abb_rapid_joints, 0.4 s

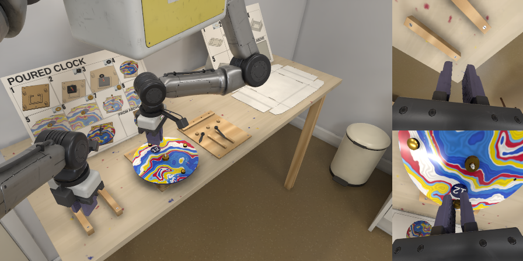R joints -25 14 -61 122 -15 -97 42, 56 -16 76, 0 0 -100, -29 96 0, 12. L joints -49 56 -37 138 -1 -69 -10, 19 271 95, 0 0 -100, -96 -29 0, 20. Torso joints 542. Base. Camera -399 448 624, 43 -65 -63, -83 -56 1
T_ROB_R: MoveAbsJ [-25.1,14.4,-61.4,121.7,-15.3,-97.1,42.3], vmax, fine, tool0;
T_ROB_R: g_MoveTo 11.8;
T_ROB_L: MoveAbsJ [-48.5,55.9,-36.7,137.6,-0.5,-69.4,-9.5], vmax, fine, tool0;
T_ROB_L: g_MoveTo 19.8;
Set_torso [542.4];
Set_base [0.0,0.0,0.0];

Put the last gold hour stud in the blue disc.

T_ROB_R: MoveAbsJ [-26.1,3.5,-67.6,110.4,-22.6,-96.3,46.0], vmax, fine, tool0;
T_ROB_R: g_MoveTo 0.0;
T_ROB_L: MoveAbsJ [-48.5,55.9,-36.7,137.6,-0.5,-69.3,-9.5], vmax, fine, tool0;
Set_base [0.0,0.1,0.0];
